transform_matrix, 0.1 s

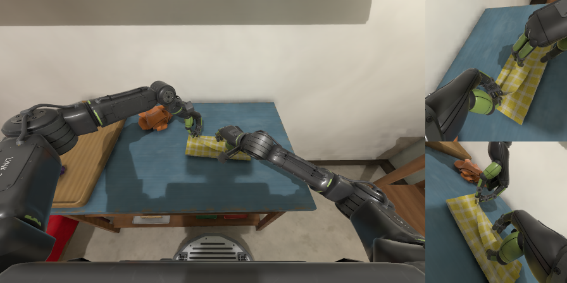R 491 -44 813, 23 12 -97, 85 45 26, 45, tips 15 17 124, 23 77 125, 6 76 126, -10 40 66, -22 39 59. L 536 81 826, -31 0 -95, -73 64 24, 0, tips 16 -42 123, 24 -55 125, 6 -55 124, -10 -43 56, -22 -42 51. Base. Head 0 51. Camera 99 0 1331, 62 0 -78, 0 -100 0
right matrix: -0.470 0.853 0.227 0.491 0.883 0.453 0.123 -0.044 0.002 0.258 -0.966 0.813; gripper: 0.045; thumb: 0.015 0.017 0.124; index: 0.023 0.077 0.125; middle: 0.006 0.076 0.126; ring: -0.010 0.040 0.066; little: -0.022 0.039 0.059
left matrix: -0.610 -0.729 -0.311 0.536 -0.767 0.641 0.000 0.081 0.200 0.239 -0.950 0.826; gripper: 0.000; thumb: 0.016 -0.042 0.123; index: 0.024 -0.055 0.125; middle: 0.006 -0.055 0.124; ring: -0.010 -0.043 0.056; little: -0.022 -0.042 0.051
base: 0.000 0.000 0.000
head: 0.002 0.899

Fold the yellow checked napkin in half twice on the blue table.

right index: 0.023 0.076 0.125; ring: -0.010 0.041 0.066; little: -0.021 0.039 0.059
left matrix: -0.500 -0.807 -0.315 0.537 -0.847 0.531 -0.015 0.081 0.180 0.260 -0.949 0.827; thumb: 0.016 -0.050 0.119; index: 0.023 -0.051 0.123; middle: 0.006 -0.052 0.123; ring: -0.011 -0.043 0.056; little: -0.021 -0.041 0.052
head: 0.002 0.897
